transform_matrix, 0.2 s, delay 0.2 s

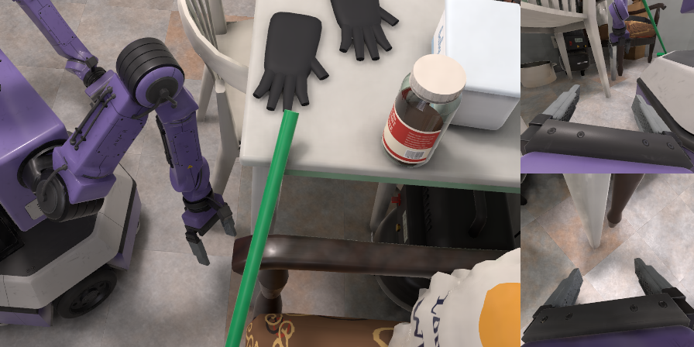R 289 -395 227, -6 -49 -87, -95 -23 20, 94. L 352 70 213, 3 -100 -7, -97 -2 -24, 94. Camera -37 -852 1481, 36 37 -86, 75 -66 4
right matrix: 0.297 -0.953 -0.059 0.289 -0.840 -0.231 -0.492 -0.395 0.455 0.196 -0.869 0.227; gripper: 0.094
left matrix: -0.235 -0.971 0.033 0.352 -0.075 -0.016 -0.997 0.070 0.969 -0.237 -0.070 0.213; gripper: 0.094

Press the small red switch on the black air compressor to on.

right matrix: 0.297 -0.953 -0.059 0.289 -0.840 -0.231 -0.491 -0.395 0.455 0.195 -0.869 0.216
left matrix: -0.236 -0.971 0.033 0.352 -0.076 -0.016 -0.997 0.070 0.969 -0.238 -0.070 0.202
